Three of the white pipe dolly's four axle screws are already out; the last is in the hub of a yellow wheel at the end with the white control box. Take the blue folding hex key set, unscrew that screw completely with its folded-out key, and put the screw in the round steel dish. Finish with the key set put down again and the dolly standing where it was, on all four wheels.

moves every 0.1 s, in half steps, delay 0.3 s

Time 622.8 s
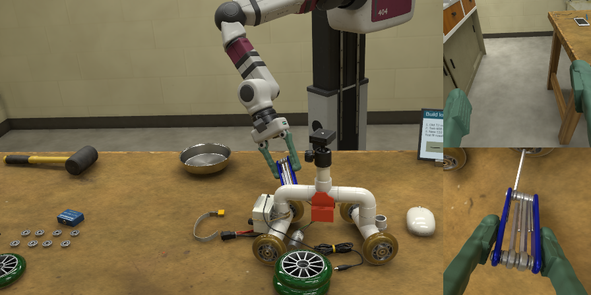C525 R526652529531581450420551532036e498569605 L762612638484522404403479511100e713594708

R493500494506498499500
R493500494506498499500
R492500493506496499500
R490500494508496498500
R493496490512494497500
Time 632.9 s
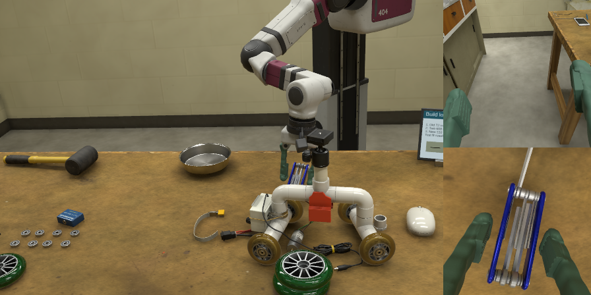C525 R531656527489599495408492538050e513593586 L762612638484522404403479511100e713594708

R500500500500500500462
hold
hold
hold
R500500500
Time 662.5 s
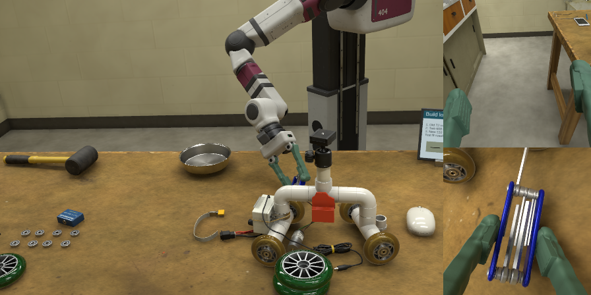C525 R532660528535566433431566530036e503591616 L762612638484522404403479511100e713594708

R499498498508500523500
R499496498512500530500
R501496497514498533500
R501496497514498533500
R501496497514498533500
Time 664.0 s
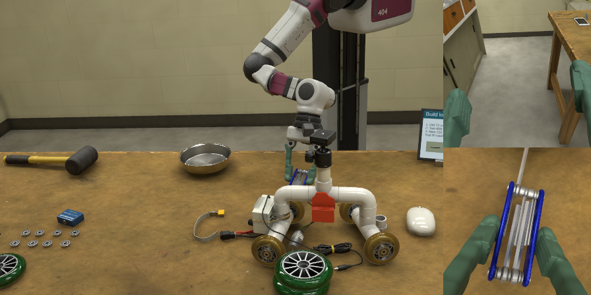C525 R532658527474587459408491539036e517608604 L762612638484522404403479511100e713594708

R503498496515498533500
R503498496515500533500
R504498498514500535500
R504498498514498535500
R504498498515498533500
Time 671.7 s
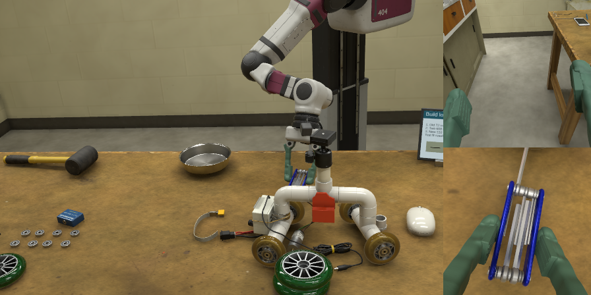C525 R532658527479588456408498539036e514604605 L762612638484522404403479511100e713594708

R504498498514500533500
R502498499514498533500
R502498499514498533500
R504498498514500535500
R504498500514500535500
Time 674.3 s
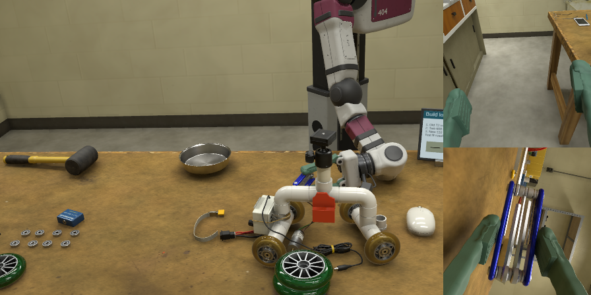C525 R535656526401512488487401506036e573624584 L762612638484522404403479511100e713594708

R499492507506500488500
R497492508498500481500
R498498505487500473500
R496502502480502463500
R495504503475502452500
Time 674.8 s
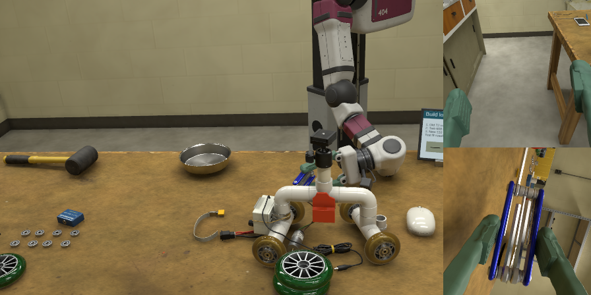C525 R535656528403520488480402505036e570625587 L762612638484522404403479511100e713594708

R493504503473502447500
R492502502473502442500
R494500501474500439500
R496500500474500439500
R496502500474500441500
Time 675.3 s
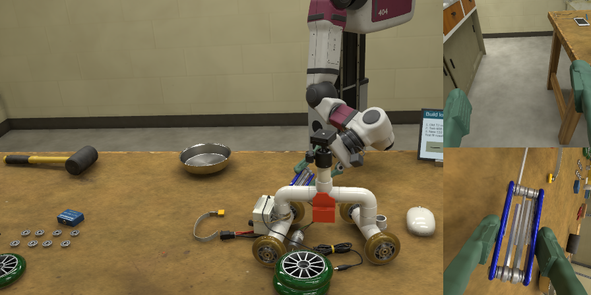C525 R534656529416552482446419522036e557627594 L762612638484522404403479511100e713594708

R496502502474500441500
R496502502475500439500
R496504502475500437500
R498504501475500437500
R499504503475500439500
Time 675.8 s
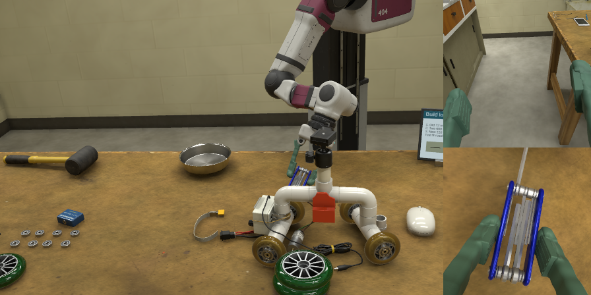C525 R532657529460584463411474537036e529618602 L762612638484521404403479511100e713594708

R501504502476498440500
R497502499477498447500
R496502497479500457500
R496502497485500467500
R496502497490500478500
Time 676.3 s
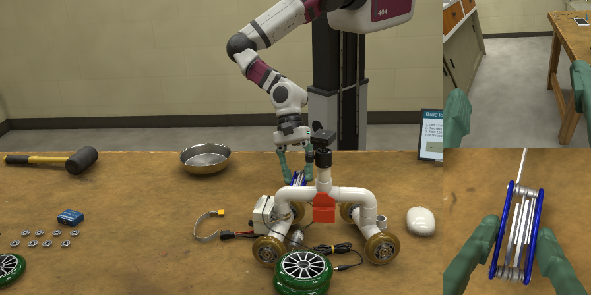C525 R532659530510583445413534536036e504592612 L762612638484521404403479511100e713594708

R496500497493500486500
R496500497496500491500
R498500496497500493500
R499500498
hold
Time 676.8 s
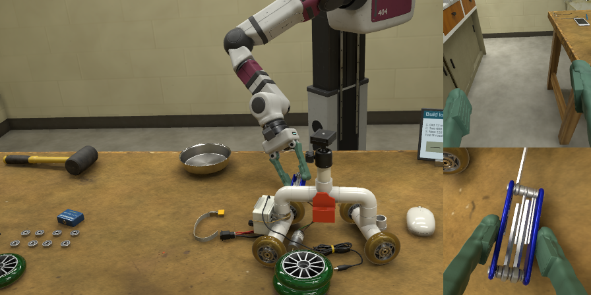C525 R532659529529572437425558531036e502590616 L762612638484522404403479511100e713594708

hold
R498498501498500496500
R496498502
R496500502499500498500
hold
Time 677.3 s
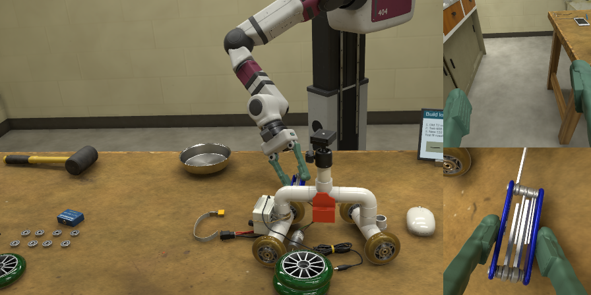C525 R532660529531571436426560530036e502590616 L762612638484522404403479511100e713594708

hold
hold
R502498499499500498500
R502498499498500496500
R500498500497500495500
hold
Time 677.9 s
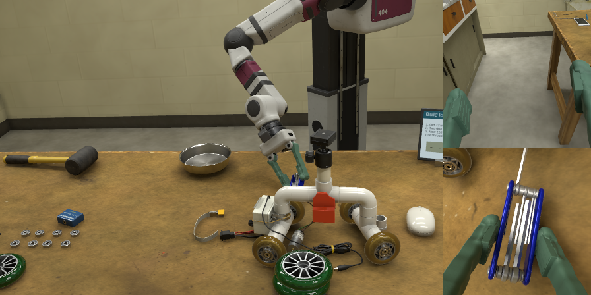C525 R531660529532569436427562530036e502590616 L762612638484522404403479511100e713594708

R497500499498500496500
R499500498498500496500
R498500496498502496500
R498500496498502496500
hold
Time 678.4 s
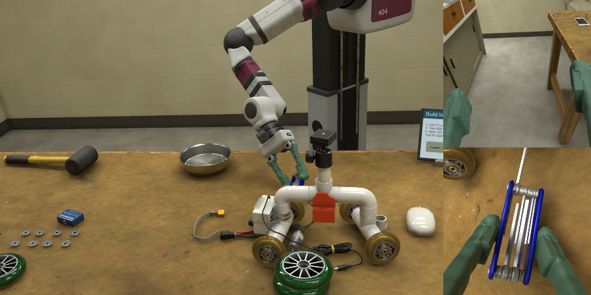C525 R531659529536567435430565529036e502590616 L762612638484522404403479511100e713594708

hold
hold
R500502500499500503500
R501502502502502508500
R503500505507502519500
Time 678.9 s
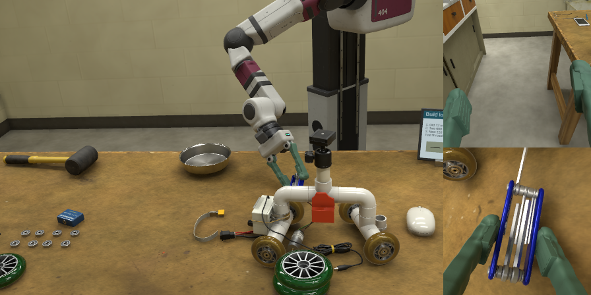C525 R531659529536566434431567529036e502590616 L762612638484522404403479511100e713594708

R503498505509500524500
R502496504
R502498499500500500500
R499500498497500493500
R499502498495500489500
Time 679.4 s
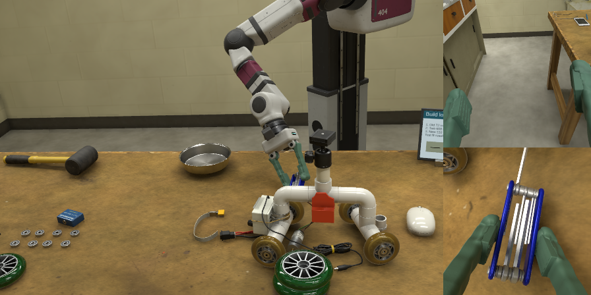C525 R531659529526573437423555532036e503590617 L762612638484522404403479511100e713594708

R497502499495500489500
R499500498497500493500
R500498500498500496500
hold
hold
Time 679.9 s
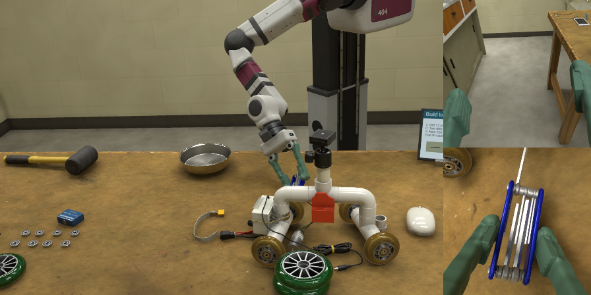C525 R531660529532569435427562530036e503591617 L762612638484522404403479511100e713594708

R498500501498500496500
R497500499498500492500
R499500498498500492500
R499500498497500495500
hold
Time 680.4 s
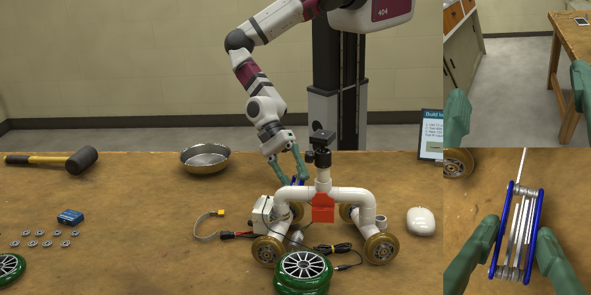C525 R531660529534567434429564530036e503591617 L762612638484522404403479511100e713594708

R499500498498500496500
R499500498498500496500
R498500496498500496500
hold
hold
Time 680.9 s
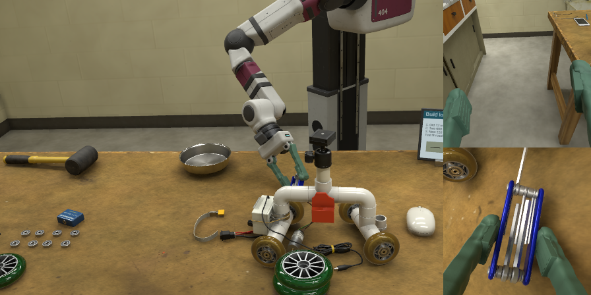C525 R531660529537564433433568528036e503590617 L762612638484522404403479511100e713594708

hold
hold
R501500502503500507500
R501498502507500514500
R501496502511500524500
R502496499515500531500
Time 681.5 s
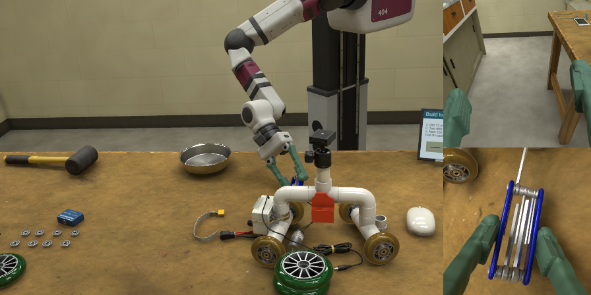C525 R531660528538563432433569528036e503590616 L762612638484522404403479511100e713594708

R502494499514500533500
R500494500514500533500
R500494500514498533500
R502496499514498533500
R502496499512498534500
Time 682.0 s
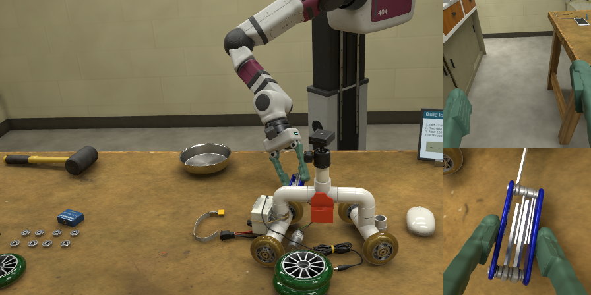C525 R531659528520577440419548534036e503590614 L762612638484522404403479511100e713594708

R502496499513500536500
R502496499514500535500
R504496500514500533500
R502496499514498533500
R502496499514498535500
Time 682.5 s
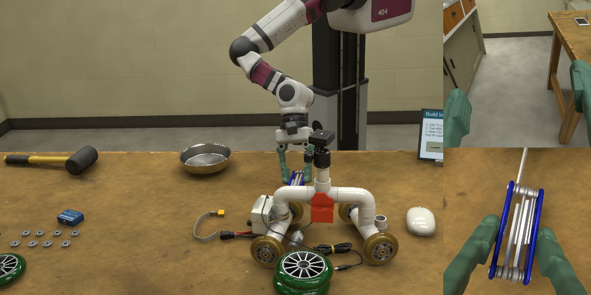C525 R531658528493586450409515538036e507596608 L762612638484522404403479511100e713594708

R502496499514500535500
R504498498513500536500
R504498498513500536500
R504498500514500535500
R504498500514500533500
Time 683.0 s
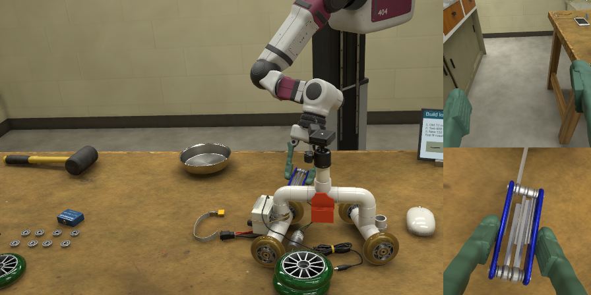C525 R531657528465586462410480538036e522612602 L762612638484522404403479511100e713594708

R504498500514500533500
R504498500514498535500
R504498500514498535500
R504498498514500535500
R504498498514500533500
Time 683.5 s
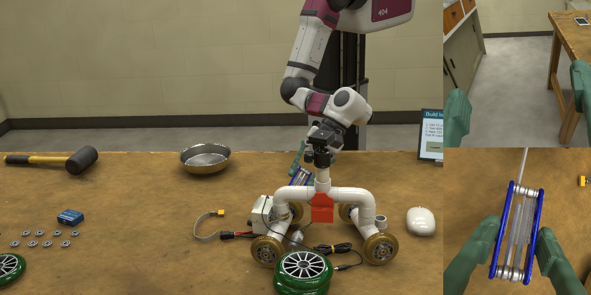C525 R532656527438574473422447533036e542623597 L762612638484522404403479511100e713594708

R504498500514500533500
R504498498515498533500
R502496499518498534500
R503496501517500532500
R504496498517500532500
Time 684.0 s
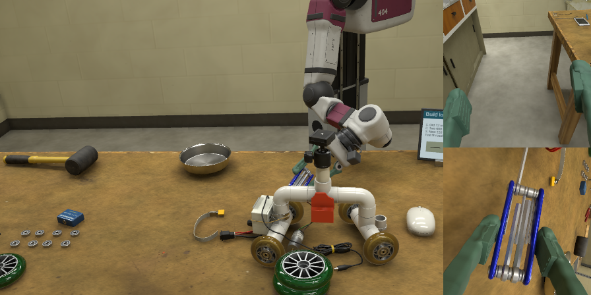C525 R533656527417553481444420524036e557627593 L762612638484522404403479511100e713594708

R504496498517498532500
R504498498515496533500
R503498501515498531500
R504498505
R503498507499500498500
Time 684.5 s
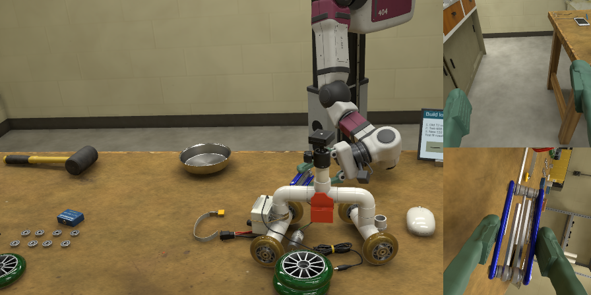C525 R534655527404526487472404509036e567626588 L762612638484522404403479511100e713594708

R501500511491500486500
R498500510486502476500
R496502506480502463500
R495504504475502452500
R495504504472502445500
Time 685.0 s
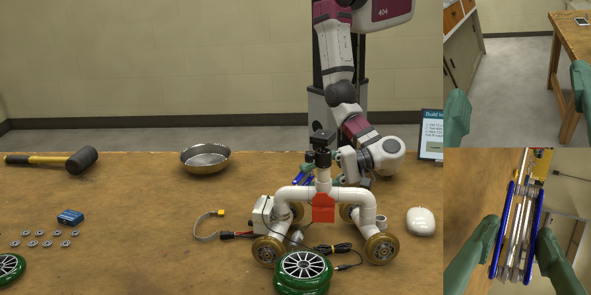C525 R535655528403518487481402505036e569626588 L762612638484522404403479511100e713594708

R493502503470502441500
R495502503472500440500
R494500501474500439500
R494500501475500437500
R496502500475500437500
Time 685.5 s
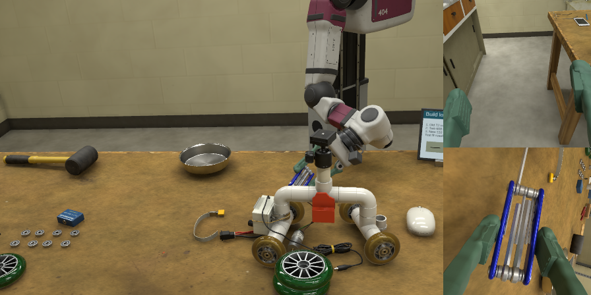C525 R534656529420557480439425526036e554627596 L762612638484522404403479511100e713594708

R496504500475500437500
R496504502475498437500
R499504503474498435500
R499504503474500435500
R498502501474500441500
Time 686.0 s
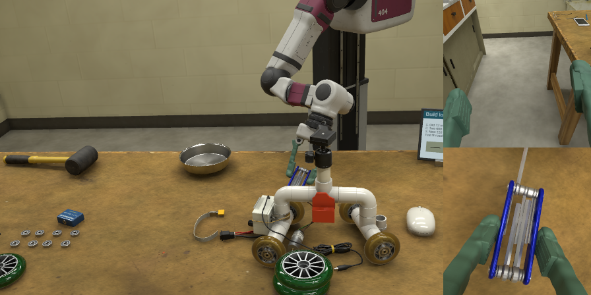C525 R532657529459583464411472537036e523614604 L762612638484521404403479511100e713594708

R498502501477500447500
R497504499481500456500
R496502497484500466500
R496502495487500477500
R496500495491500486500
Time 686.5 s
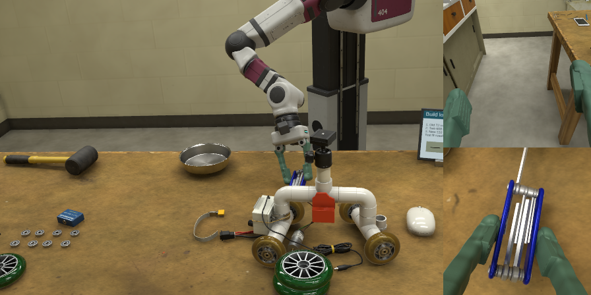C525 R532659530513581443415539536036e503590614 L762612638484521404403479511100e713594708

R496500497496500491500
R497500499497500493500
hold
R500500500
hold
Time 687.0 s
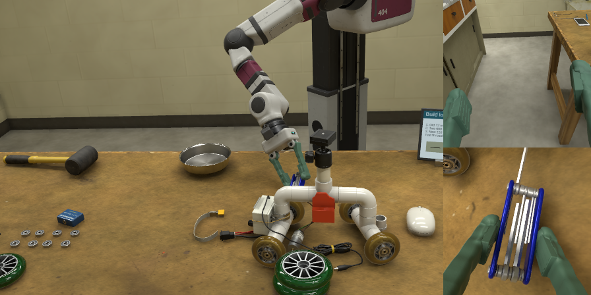C525 R531659529529571436425559531036e503590617 L762612638484522404403479511100e713594708

hold
R501500497498500496500
R501500497497500493500
R499500498497500493500
R499500498497500495500
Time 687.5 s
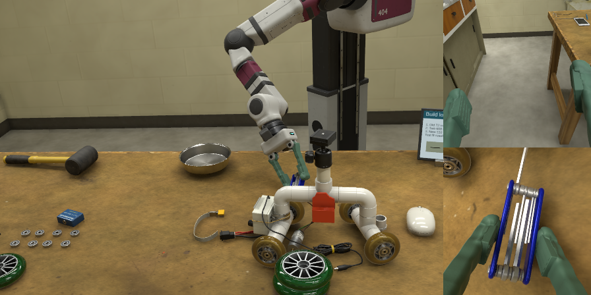C525 R531659529531570435427561531036e503590617 L762612638484522404403479511100e713594708

R499500498497500495500
hold
R499500498500500496500
hold
R499500498499500498500
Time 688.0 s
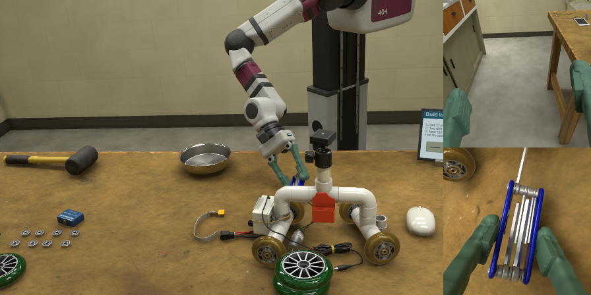C525 R531660529535566433431566529036e503591617 L762612638484522404403479511100e713594708

hold
hold
hold
R501498502503500507500
R500498500507500514500
R500498500511500524500
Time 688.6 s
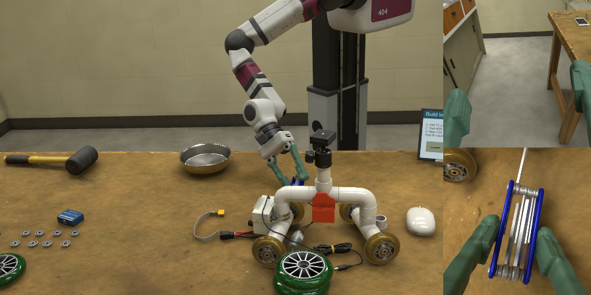C525 R531660528536565433432567528036e503591617 L762612638484522404403479511100e713594708

R502496499512500530500
R502494499514500533500
R502494499514498533500
R500494500514498533500
R502494499514498533500
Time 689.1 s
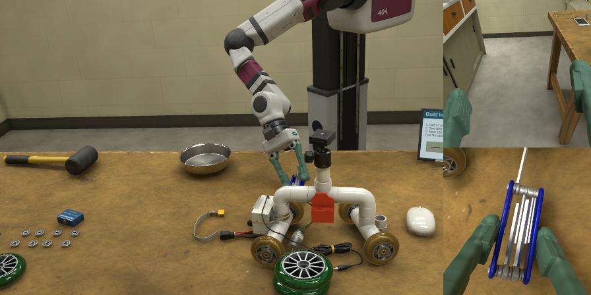C525 R531659528523575438422552533036e503590615 L762612638484522404403479511100e713594708

R502496499514498533500
R502496499514500533500
R502496499514500533500
R504496498514500533500
R504496498512498534500
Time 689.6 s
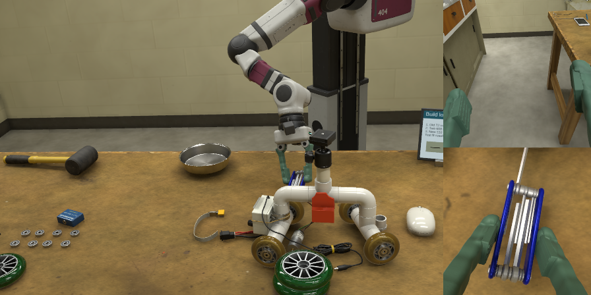C525 R531658528497586449409520538036e506594609 L762612638484522404403479511100e713594708

R502496499513498536500
R502496499514500535500
R504498498514500533500
R504498498512498534500
R504498498514498535500
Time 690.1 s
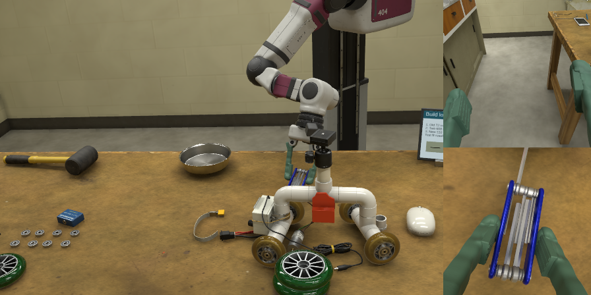C525 R532657528469586460409485538036e519610603 L762612638484522404403479511100e713594708

R504498498514500535500
R504498498514500533500
R504498500514500533500
R504498500514498535500
R504500498514498535500
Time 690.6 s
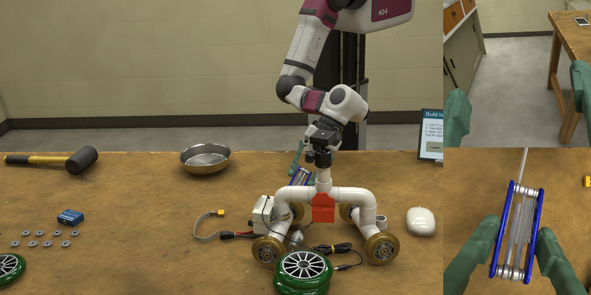C525 R532656527442576471419452534036e539622598 L762612638484522404403479511100e713594708

R504500498514500533500
R504498500514500533500
R504498498515498533500
R504496498517498532500
R504496498517500532500
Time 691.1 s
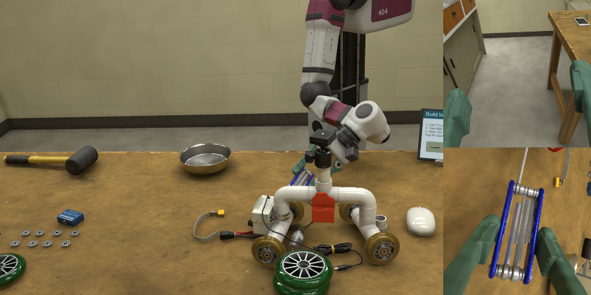C525 R533656527422559479437427526036e555626594 L762612638484522404403479511100e713594708

R502496499517500532500
R502496499517498532500
R504498500515498533500
R504498500514498529500
R504498503
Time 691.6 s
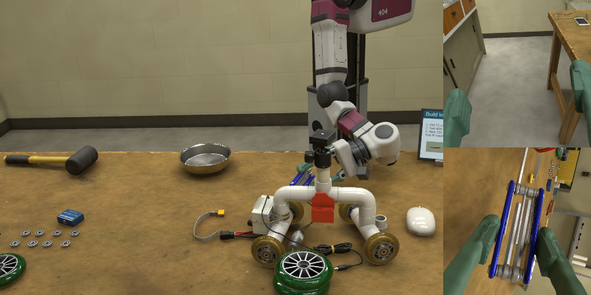C525 R534656527407534486464408513036e565626589 L762612638484522404403479511100e713594708

R502498508499500498500
R501498511493500486500
R500500509488502475500
R497502508480502463500
R495504504473502453500
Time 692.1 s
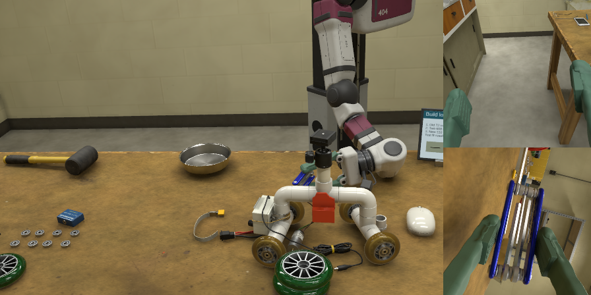C525 R535655527402515488485401502036e570625586 L762612638484522404403479511100e713594708

R493504503470502446500
R493502503470502441500
R495502503474502439500
R495502503474500439500
R494500501474500439500
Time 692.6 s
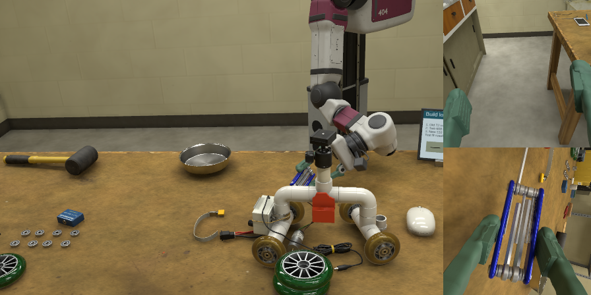C525 R534656529415549482448417521036e558627594 L762612638484522404403479511100e713594708

R496500500475500437500
R496502500475498437500
R496504502473498438500
R499506503474500435500
R499506503474500435500
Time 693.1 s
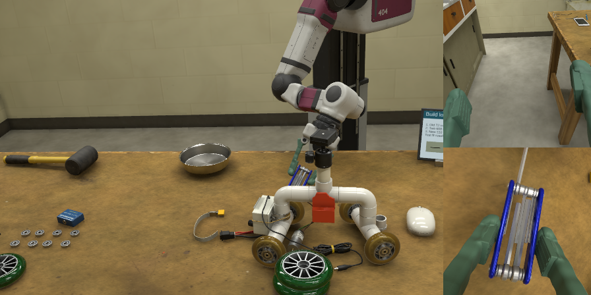C525 R533657529449580467415460536036e530619602 L762612638484521404403479511100e713594708

R498504501475500439500
R498502501476500445500
R497502499479500457500
R496502495484500466500
R496502495489500476500
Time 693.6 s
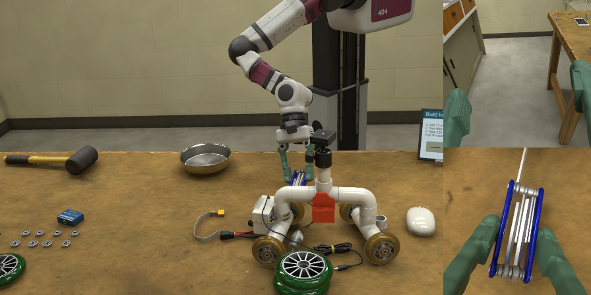C525 R532659530505584446412529537036e504593612 L762612638484521404403479511100e713594708

R496500497493500486500
R496500497496500491500
R497500499495500494500
R499500498
hold
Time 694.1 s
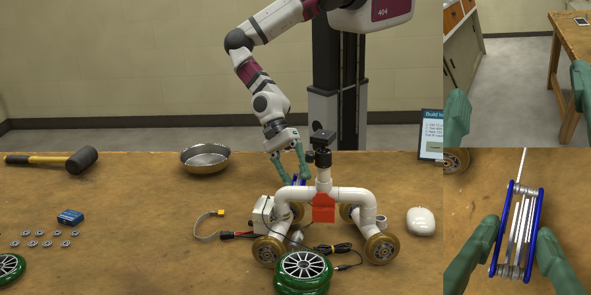C525 R532659529527572436424557532036e503590617 L762612638484522404403479511100e713594708

hold
hold
R499500503499500498500
R497502504498500496500
hold
R498500501499500498500
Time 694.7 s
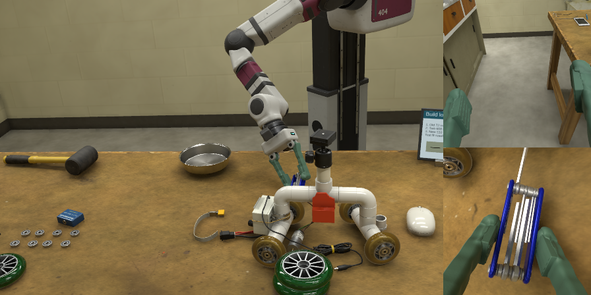C525 R532659529530569435426561530036e503591617 L762612638484522404403479511100e713594708

hold
hold
R500498500499500498500
R502498499498500496500
R499500498498500496500
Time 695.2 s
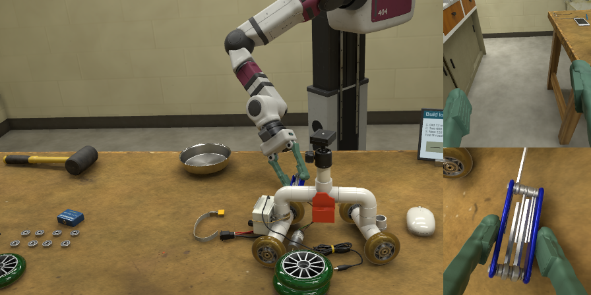C525 R531660529532568434428562530036e503591618 L762612638484522404403479511100e713594708

R499500498498500496500
R499498498498500496500
R499498498498500496500
R499500498498500496500
R501500497498500496500
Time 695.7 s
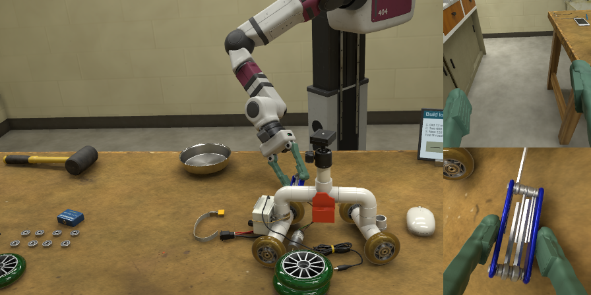C525 R531660529534567433430565529036e503591618 L762612638484522404403479511100e713594708

hold
hold
R500498500503500507500
R499498498507500514500
R499496498510500522500
